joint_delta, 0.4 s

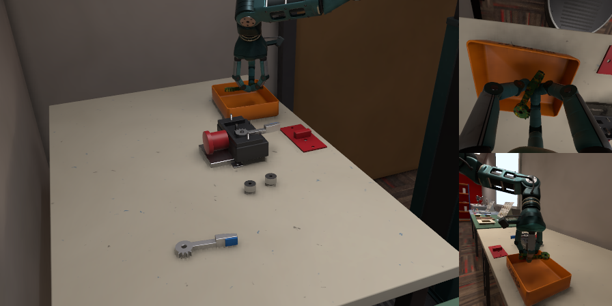R joints 33 22 58 -41 -75 -93, 402 -290 66, 0 0 -100, 36 93 0, 4, tips 0 -19 151, 4 2 145, -7 4 147. Torso joints 845. Base. Camera 782 850 535, -23 -84 -49, -96 28 -3

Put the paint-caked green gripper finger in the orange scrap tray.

R500547319467600596531t501542465i469475453m521480481 B500500500
